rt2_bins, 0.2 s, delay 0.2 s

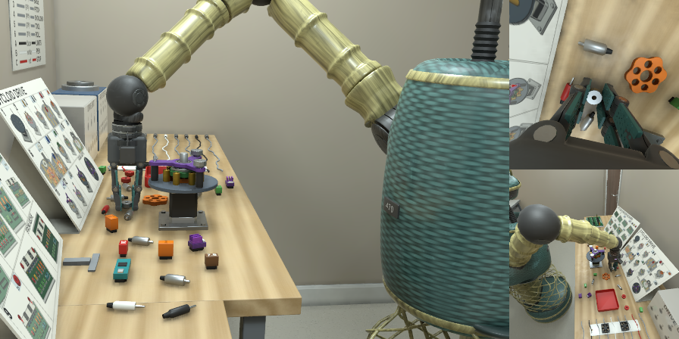R 705 -259 24, 1 -1 -100, -100 -6 -1, 22. Camera 667 894 375, -21 -95 -23, -98 20 5

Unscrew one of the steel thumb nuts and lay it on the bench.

0 127 128 126 128 128 128 211
